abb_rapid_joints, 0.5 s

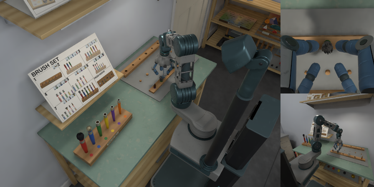R joints 10 29 6 122 0 52 -82, 469 -220 104, 0 0 -100, 72 70 1, 50, tips 0 -34 157, 35 0 157, 0 35 157, -35 0 157. Torso joints 594. Base. Camera -86 751 1184, 39 -52 -76, -80 -60 0
MoveAbsJ [9.6,28.9,6.1,121.6,-0.5,52.3,-82.4], vmax, fine, tool0;
g_MoveTo 50.3;
Set_thumb [0.0,-34.5,156.9];
Set_index [34.7,0.0,157.1];
Set_middle [0.0,34.8,156.9];
Set_ring [-34.7,0.0,156.9];
Set_torso [593.5];
Set_base [0.0,0.0,0.0];

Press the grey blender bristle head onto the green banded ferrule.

MoveAbsJ [9.5,28.9,7.2,122.7,-0.4,50.1,-82.5], vmax, fine, tool0;
g_MoveTo 50.5;
Set_thumb [0.0,-34.6,156.9];
Set_index [34.4,0.0,157.1];
Set_middle [0.0,35.1,156.9];
Set_ring [-35.2,0.0,156.9];
